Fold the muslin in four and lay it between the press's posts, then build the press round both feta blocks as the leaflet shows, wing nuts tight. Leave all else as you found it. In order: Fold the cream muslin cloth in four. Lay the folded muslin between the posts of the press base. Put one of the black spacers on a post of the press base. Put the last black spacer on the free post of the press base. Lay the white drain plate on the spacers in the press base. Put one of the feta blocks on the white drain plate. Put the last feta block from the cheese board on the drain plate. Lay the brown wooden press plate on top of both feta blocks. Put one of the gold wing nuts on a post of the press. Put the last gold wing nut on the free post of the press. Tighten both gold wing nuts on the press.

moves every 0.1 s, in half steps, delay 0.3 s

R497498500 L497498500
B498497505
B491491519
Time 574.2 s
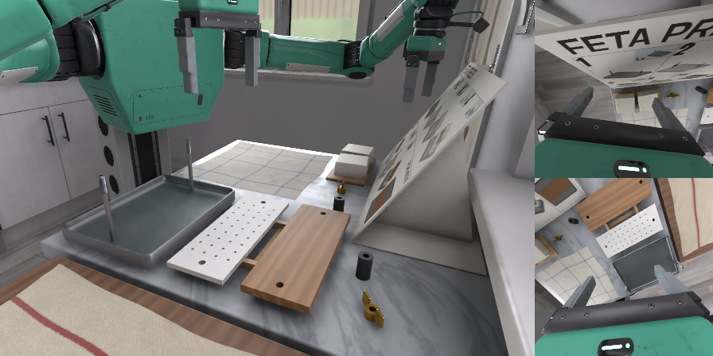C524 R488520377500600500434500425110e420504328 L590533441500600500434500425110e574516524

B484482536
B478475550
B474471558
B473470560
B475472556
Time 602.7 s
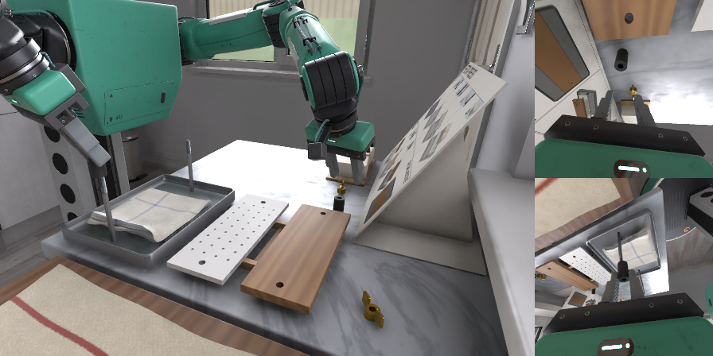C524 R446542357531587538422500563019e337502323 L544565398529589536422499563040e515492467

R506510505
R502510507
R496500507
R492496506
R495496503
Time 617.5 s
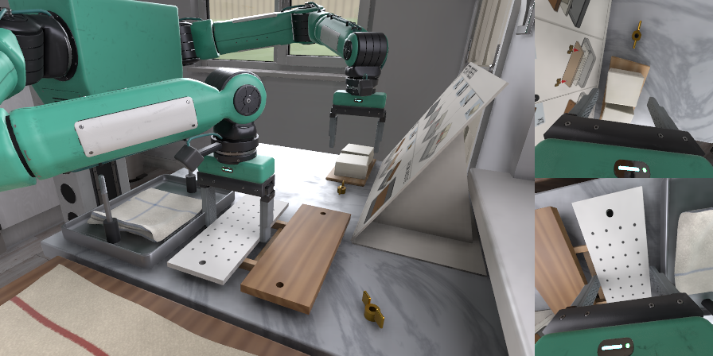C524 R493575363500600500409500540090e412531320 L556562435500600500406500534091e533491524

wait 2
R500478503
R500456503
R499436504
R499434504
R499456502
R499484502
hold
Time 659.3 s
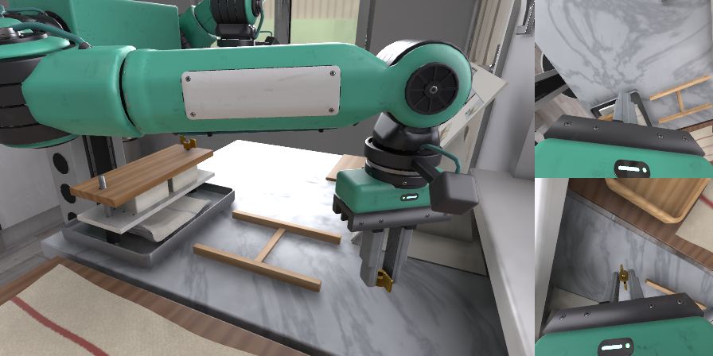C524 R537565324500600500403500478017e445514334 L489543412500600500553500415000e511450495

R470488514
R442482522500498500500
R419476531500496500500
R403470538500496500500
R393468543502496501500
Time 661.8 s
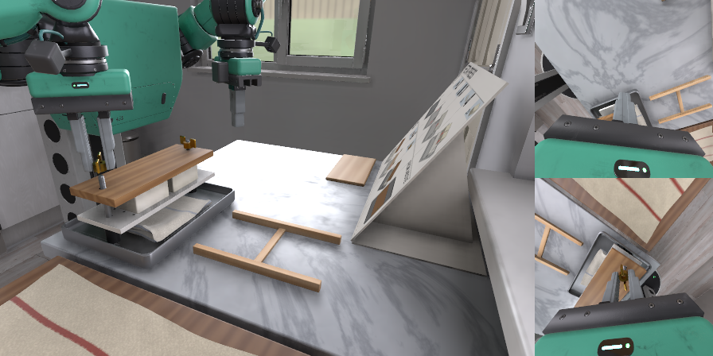C524 R446545356500600501406500465017e365508313 L489543412500600500553500415000e511451495

R497506500
R499508502
R499508502
R499504502
hold
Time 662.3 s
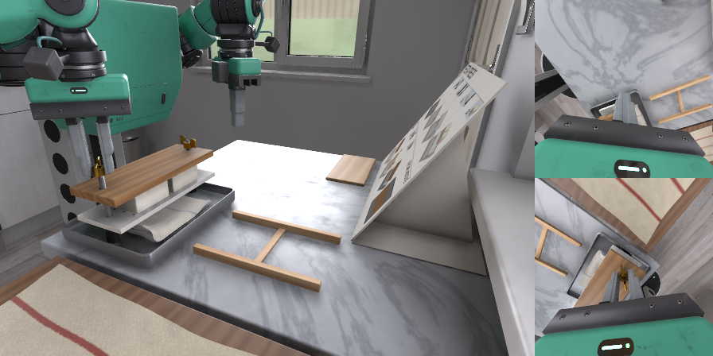C524 R445547356500600501406500465017e364508314 L489543412500600500553500415000e511451495

hold
hold
R499512502
R497522503499502502515
R499514504499500502514
R500502503
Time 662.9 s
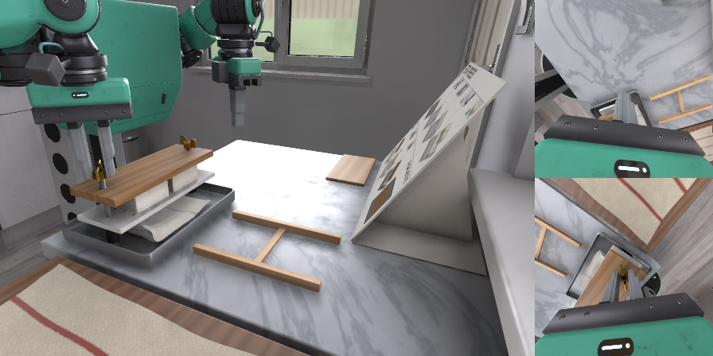C524 R445548356500600501406500465017e364509314 L489543412500600500553500415000e511451495

hold
hold
hold
hold
R500472503498498499500 L474500497
R500448506498490499500 L448502490
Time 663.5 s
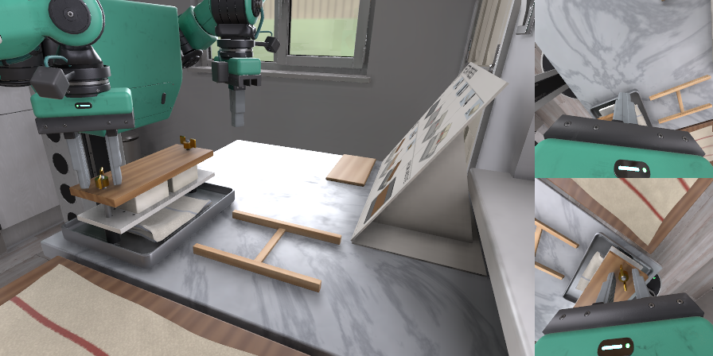C524 R445551356499600501406499465031e364509314 L489543412500600500552500415000e511451495

R505458507500466500500e519488495 L426504482500498500500
R509482508500440500469e521492497 L419510479
R514496509500428500500 L439520485
R516502509500426500500 L467526493
R516502509500426500500 L487518500
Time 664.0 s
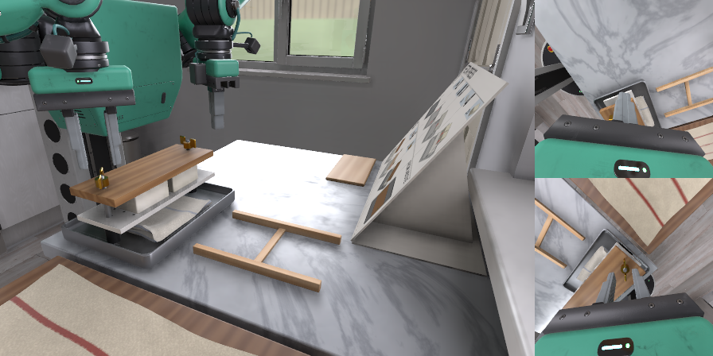C524 R447543357500600500418500442031e367507313 L475544408500600500553500415000e506449486

R515502510500426500500 L496506502
R514502509498426499500
R512506507498432499500
R507516504500452500500
R503522503500472500500e500502500
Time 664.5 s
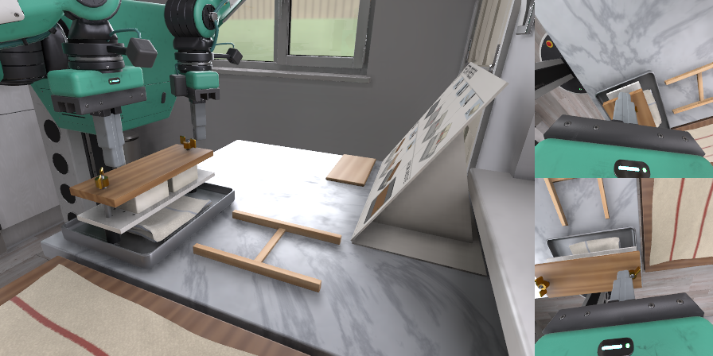C524 R451544358500600500477500403000e373509312 L471549407500600500553500415000e504450482

R500514503500488500500
R500502503
hold
hold
R493498471 L510500472
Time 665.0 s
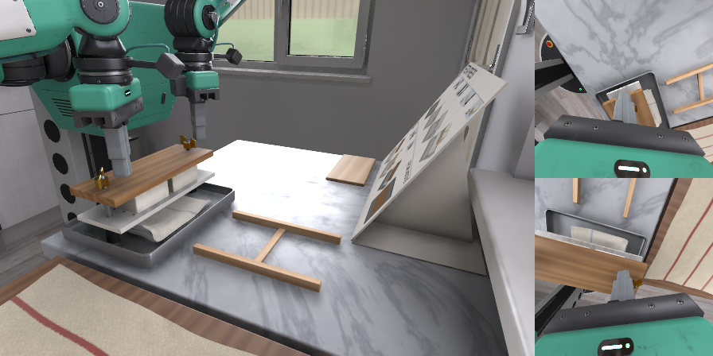C524 R452548359500600500502500400000e374509312 L471548407500600500553500415000e504450483

R484500442 L516500443
R459500450 L488500440e477516447
R437498481 L452498454e464504446
R435496524 L434498489
R454498555 L434500526498498499500
R495498569 L461500559
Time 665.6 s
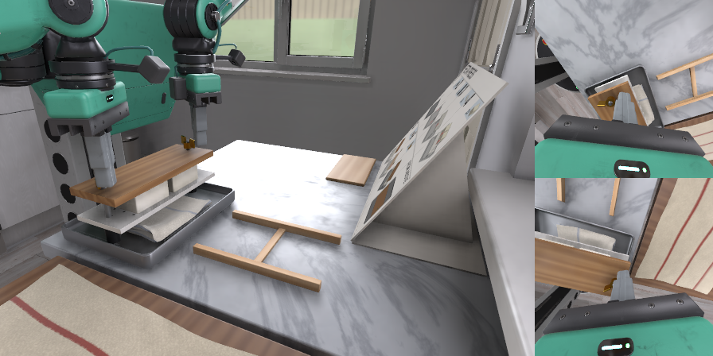C524 R447549349500600500502500400000e360508315 L470549396500600501553501415000e500453473

R530498564 L492498574
R556498536 L534498562
R570498501 L563496537e534502544
R554498464 L566498496e524514518
R523498438 L553498458e512526486
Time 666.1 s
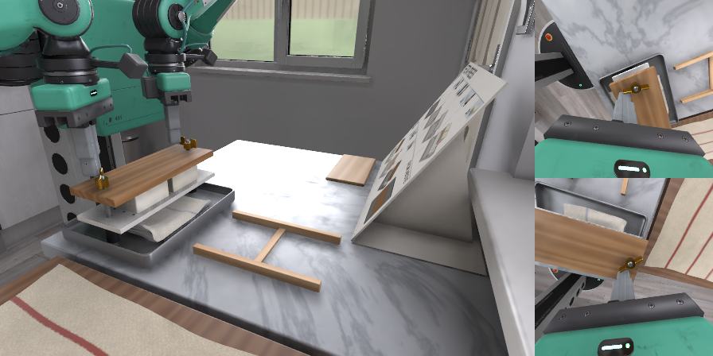C524 R443549362500600499502499400000e369509313 L460549406500600499554499416000e501448479

R477496434 L517498436e495528459
R443496452 L483498433e478520445
R428496492 L445498459e469506450
R432496531 L427498494e467494467
R463498563 L439500532e481482497
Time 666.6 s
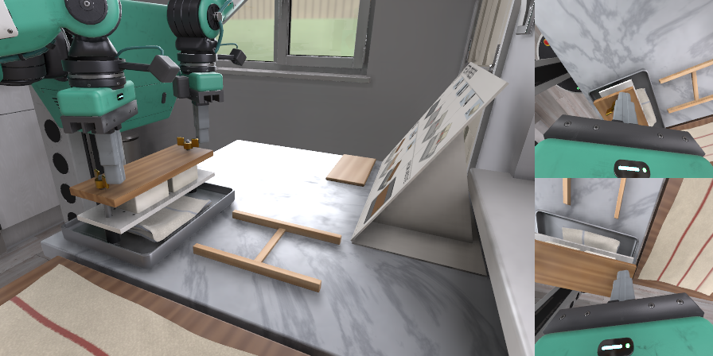C524 R449548350500600500501500400000e362509314 L472549399500600500554501416000e502453475

R502500575 L466502563e499476523
R544500560 L505502569e518482541
R566498530 L540500558e531494550
R567498486 L563498524e534510537
R550500450 L570498488e528522513
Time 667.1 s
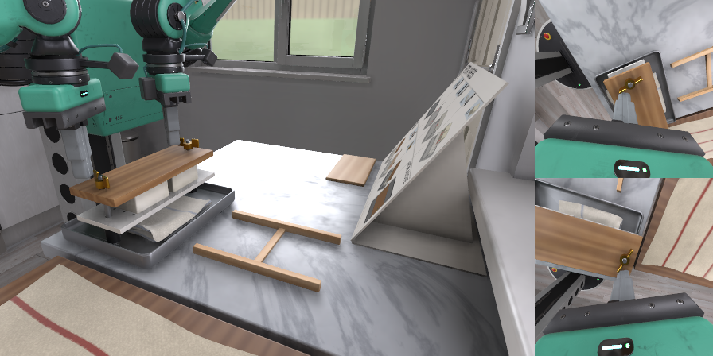C524 R440549361500600500502500400000e366509313 L459549403501600500554500416000e499448476

R510500432 L544498454
R470500433 L511500434
R439500464 L471498439
R425498502 L438496461
R441498542 L431496502e468486476
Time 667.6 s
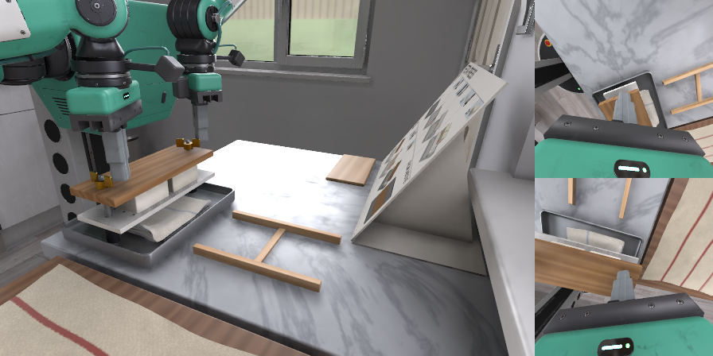C524 R451549352500600500501500400000e366509313 L473549401500600500554500416000e503453477

R470498566 L443500543e481474505
R513498571 L478502570
R547498556e589504481 L514500574
R568498518e583504486 L553498549
R568498481 L570498517
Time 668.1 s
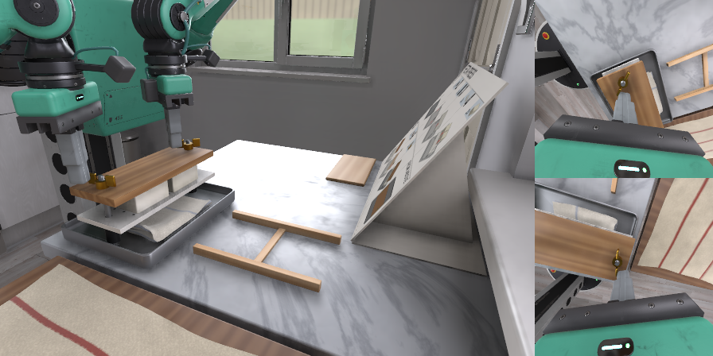C524 R439549358500600500501500400000e361509314 L459550400501600500554500416000e498449474

R540500450 L562498476
R504498433 L538496443
R464496444 L496498434e481520448
R436496470 L460500442e468512442
R432494513 L436500477e467500459
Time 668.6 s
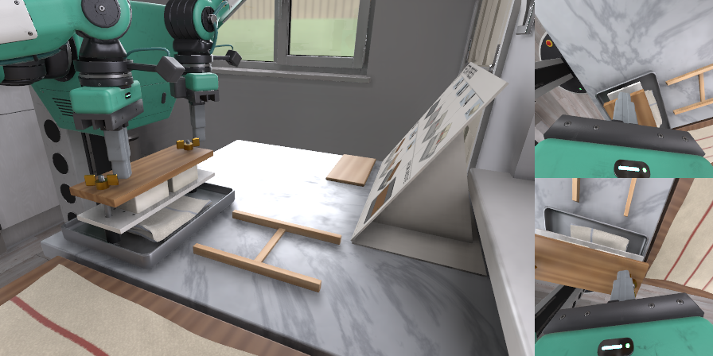C524 R452549355499600500501500400000e370510313 L473549404500600500554500416000e504453479

R446496549 L430500512e473486482
R483496570 L452498551
R522496571 L484498572
R552496544 L523498566
R563498512 L551498542
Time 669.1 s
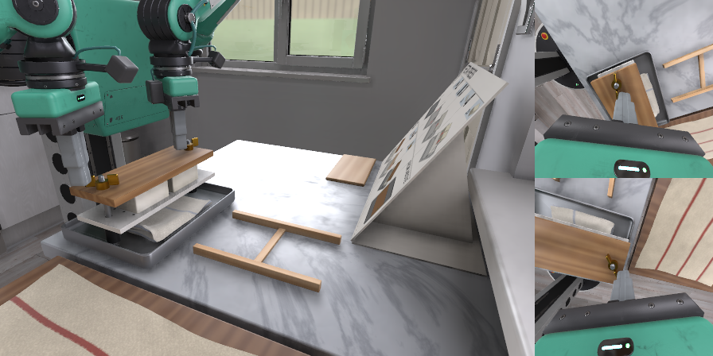C524 R439549355501600500501500400000e359508315 L461550397501600500554500416000e498450472

R543498499 L539496522
R514494499 L515492507
R492480494 L498476493
R485468487500500497528 L494466482500500500528
R481476476 L497478469e489500483
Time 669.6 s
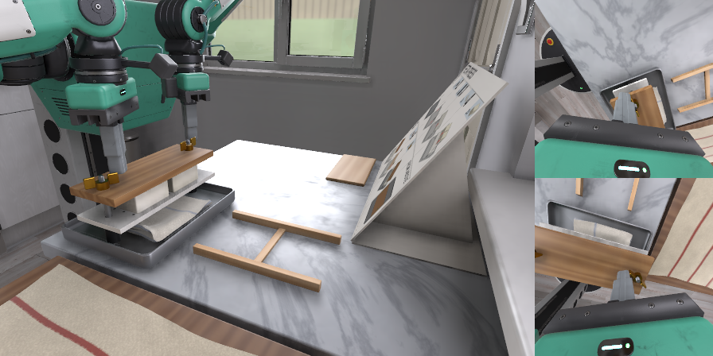C524 R450548362499600500502500400000e374510312 L467549409500600500554500416000e503449482

R478496471 L498496465
R484502481 L498502477
R495500496 L498500493
R500498503499500502500
hold
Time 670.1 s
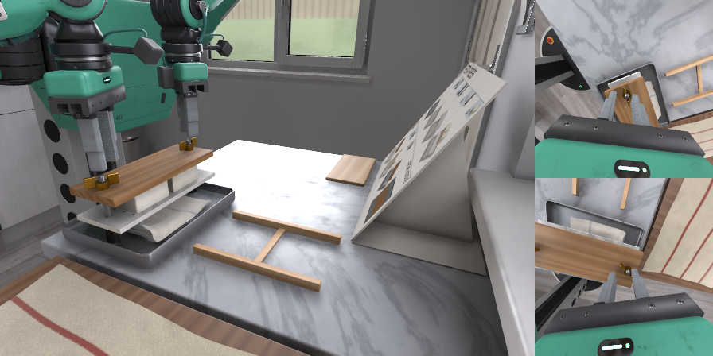C524 R445545356501600500501500400028e365508313 L466545402500600500554500416028e501449478

hold
hold
R499512502500492500500 L499512502
R497524500500486500500 L499524502
R497528500500490500500 L497526503
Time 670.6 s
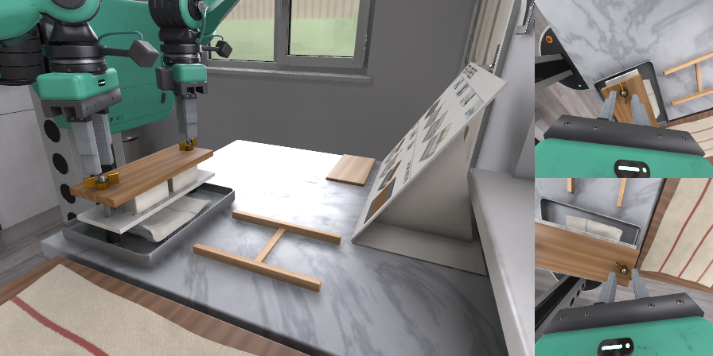C524 R446545356500600500502500400028e365508313 L466545401500600500554500416028e501449478

R497524503500504500500 L497522503498508499500
R499514504500544500500 L499512502500542497500
R500502503500582500500 L499502502501580498500e525534498
R500496503500596500500 L500498503500596500500
R500496503500598500500e500494500 L500498503500598500500e530538504
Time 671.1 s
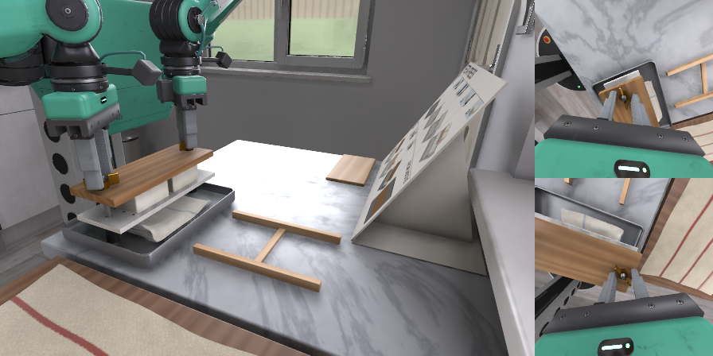C524 R445551356500600500501500400028e364510314 L466551401500600500548499412028e502453475

R500496503500600500500 L500498503500598500500
R500498503498602499500 L500500503500598500500e524538499
R500498503500602500500 L500500503500598500500
R497498503500600500500 L500500503500598500500
R497498503500600500500 L500500503500598500500e516534500
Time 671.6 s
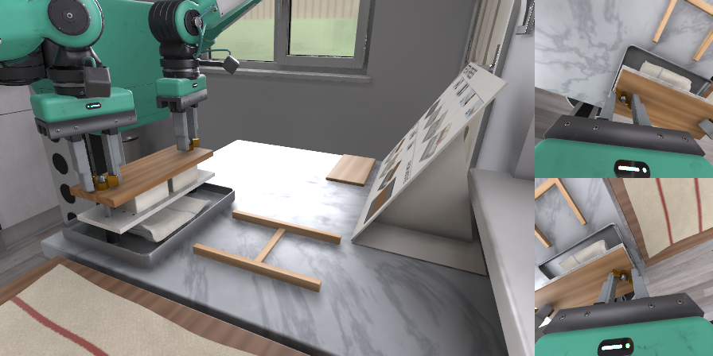C524 R445551356500600500421500439029e364509314 L466551401500600500460500408028e510463477

R497498503500600500500 L499500502500598500500
R499498502500600500500 L499498502501598498500
R499498502500600500500e500494500 L499498502500600500500e511528496
R499498502498600499500 L497498503500600500500
R499498502498602499500 L497498503500600500500
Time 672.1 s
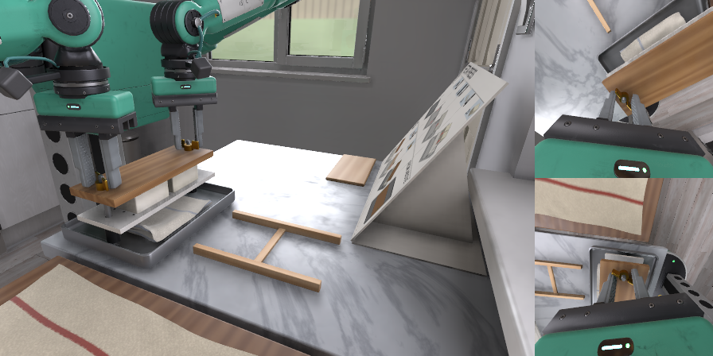C524 R445551356500600500405500530029e364510314 L466551401500600500402500479029e515473477

R499496502500602500500 L497498503500598500500e508526499
R499496502500602500500 L497498503500598500500
R497496503500602500500 L497498503500600500500
R497496503500594500500 L497498503500596500500e505522497
R499496502500560500500 L497498503500562500500
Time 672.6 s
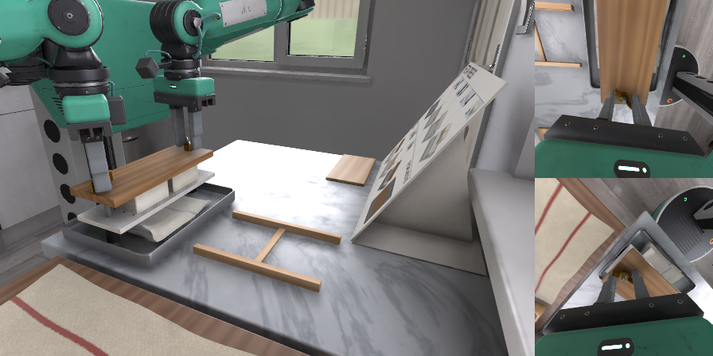C524 R445551356500600500470500595030e364509314 L466551401500600500425500566030e518479477

R502496501498524499500 L495498503500526500500
L495498503500510500507
hold
hold
hold
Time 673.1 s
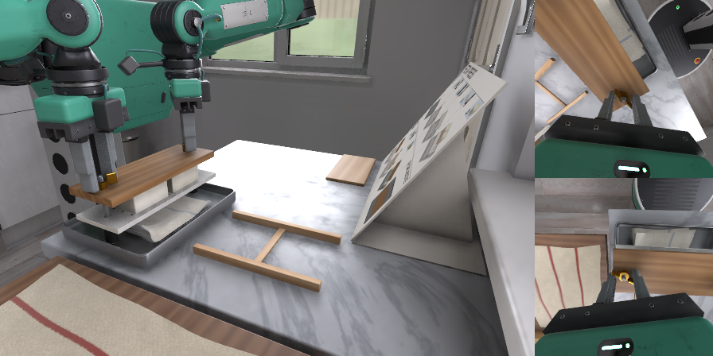C524 R445551356500600500522500597031e363509314 L467551401501600500467500594032e519482477

hold
R503496500500522500500
R504496501500536500500
R504496501498528499500
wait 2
R503496500498488499525 L493498502499488502524
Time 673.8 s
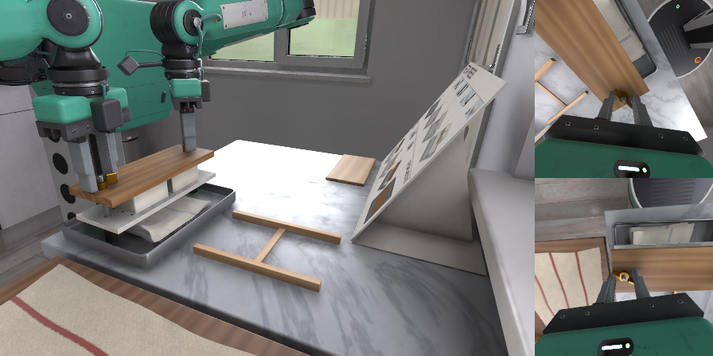C524 R445551356499600500535500594031e364509314 L467551401501600500468500595032e519482477

R503492500498472499500 L493492502499472502500
R500468500500478500500 L496470505500480500500
R497442500e506484500 L502444507500494500500e497490503
R492420491 L504420517e498460522
R485406477 L508408531e499442538
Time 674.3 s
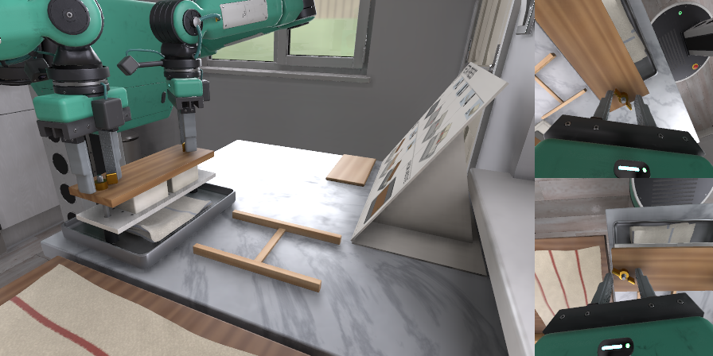C524 R445550356500600500524500597056e364509314 L466550401500600500456500590056e518480477

R478406464 L515408547e507452550
R476414454 L522418555e512466557
R479432459 L521434546e510474547
R485450472 L515450531e504482532
R492474488 L507472514
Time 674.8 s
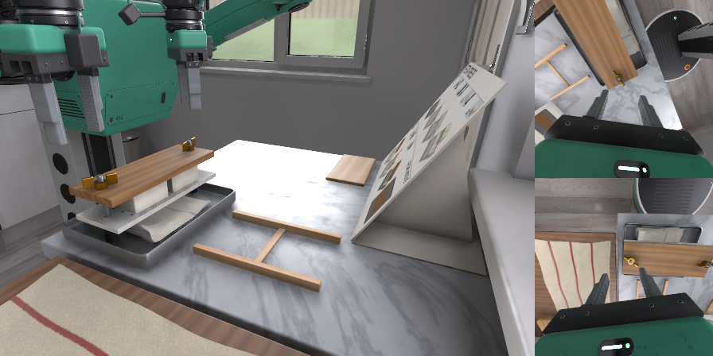C524 R442527349500600500523500597056e361504314 L469527409500600500455501589056e520469489

R497492497 L500492506
hold
hold
hold
hold
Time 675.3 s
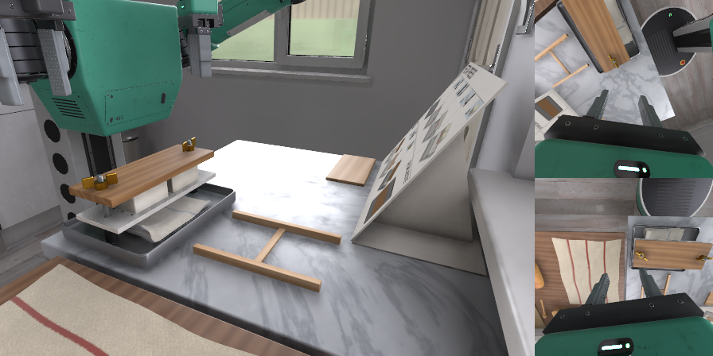C524 R439518343500600500523500597056e360503314 L472519414500600500455500589056e520466494

hold
hold
hold
hold
hold
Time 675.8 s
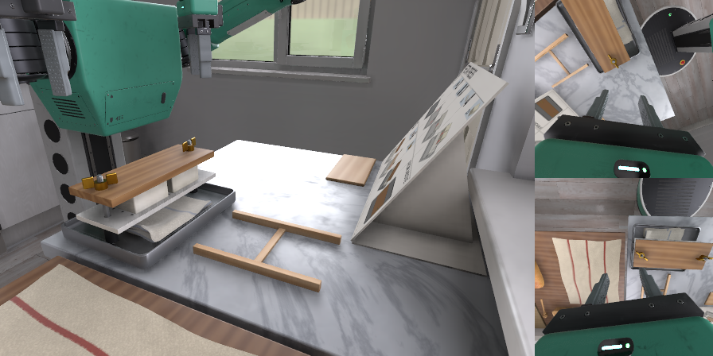C524 R439519343500600500523500597056e361503314 L472519414500600500455500589056e520466494

hold
hold
hold
hold
hold
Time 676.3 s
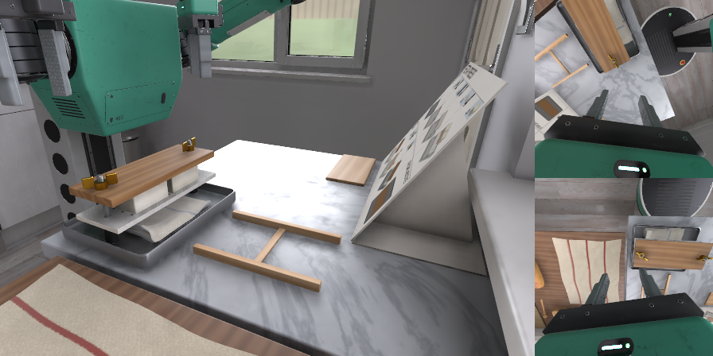C524 R439519343500600500523500597056e361503314 L472519414500600500455500589056e520466494

done
